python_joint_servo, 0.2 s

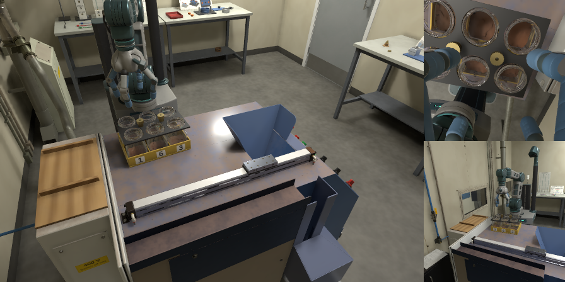R joints -6 20 -23 110 4 94 101, 430 -36 236, 0 0 -100, -48 -88 0, 106, tips 0 -64 158, 61 0 158, 0 61 158, -62 0 158. Torso joints 594. Base. Camera 1316 -131 696, -72 32 -62, 40 92 1
arm.servo_j([-0.113, 0.355, -0.408, 1.916, 0.074, 1.635, 1.756])
arm.gripper.move(0.106)
arm.move_thumb(0.000, -0.064, 0.158)
arm.move_index(0.061, 0.000, 0.158)
arm.move_middle(0.000, 0.061, 0.158)
arm.move_ring(-0.062, 0.000, 0.158)
torso.move(0.594)
base.move(0.000, 0.000, 0.000)

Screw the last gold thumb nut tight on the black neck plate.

arm.servo_j([-0.111, 0.366, -0.406, 1.870, 0.040, 1.686, 1.777])
arm.gripper.move(0.120)
arm.move_thumb(0.000, -0.069, 0.158)
arm.move_index(0.070, 0.000, 0.158)
arm.move_middle(0.000, 0.070, 0.158)
arm.move_ring(-0.070, 0.000, 0.158)
